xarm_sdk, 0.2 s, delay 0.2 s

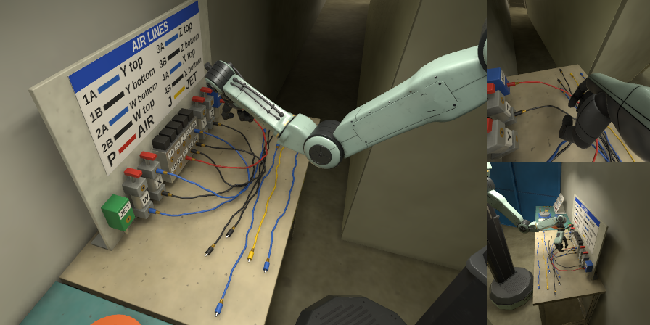R 701 182 159, 39 12 -91, -2 -99 -14, 10, tips 22 36 128, 24 77 131, 8 52 89, -14 48 79. Base. Camera -136 604 762, 66 -36 -66, -48 -88 0
arm.set_servo_cartesian([701.3, 182.4, 159.1, -171.6, -22.4, -4.6])
arm.set_gripper_position(74)
arm.move_thumb(22.0, 35.5, 128.4)
arm.move_index(23.7, 77.0, 131.0)
arm.move_middle(8.2, 52.4, 89.0)
arm.move_ring(-13.6, 48.2, 79.3)
base.move(0.0, 0.0, 0.0)

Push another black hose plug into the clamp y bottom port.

arm.set_servo_cartesian([722.1, 85.6, 154.0, -172.7, -24.3, -12.1])
arm.move_thumb(21.3, 35.3, 128.9)
arm.move_index(23.7, 77.1, 130.9)
arm.move_middle(8.2, 52.4, 89.1)
arm.move_ring(-13.6, 48.0, 79.7)
base.move(-0.1, 0.0, 0.0)
